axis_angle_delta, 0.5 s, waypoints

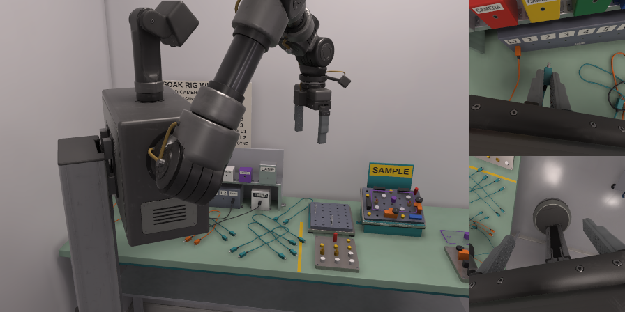R 457 -28 559, 0 0 -100, 0 -100 0, 110. L 217 722 159, 26 54 -80, 68 -69 -24, 12. Base. Camera -119 -993 883, 33 88 -33, 94 -35 0

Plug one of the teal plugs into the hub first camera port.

right position: 0.0 0.0 0.0
left position: -5.6 -1.7 11.7; rotation: 0.16 0.53 0.83 35.6; gripper: 0.0
base: 0.0 0.0 0.0
